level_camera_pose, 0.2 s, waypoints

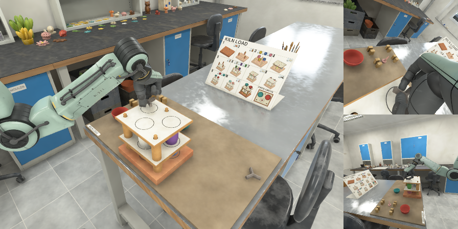R -91 434 655, 1 100 1, 24 -1 97, 0, tips 22 42 129, 25 66 131, 8 53 78, -13 50 70. Base. Camera 645, 0 60 80, 100 0 0
R477608414501600501524499597000t500500500i500500500m500500500r500500500 B500500500

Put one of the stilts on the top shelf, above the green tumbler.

R477611413500600500524500597000t501503498i501496498m500500501r500500501
